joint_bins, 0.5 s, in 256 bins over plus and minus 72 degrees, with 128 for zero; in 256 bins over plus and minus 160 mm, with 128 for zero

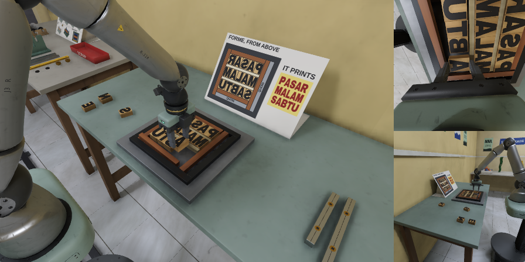R joints 10 22 3 118 -1 40 -96, 472 -58 80, 0 0 -100, 100 -1 0, 49. Torso joints 485. Base. Camera 112 -468 587, 56 51 -66, 67 -74 -1

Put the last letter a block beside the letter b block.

128 133 128 129 127 121 128 87 128 128 128 128
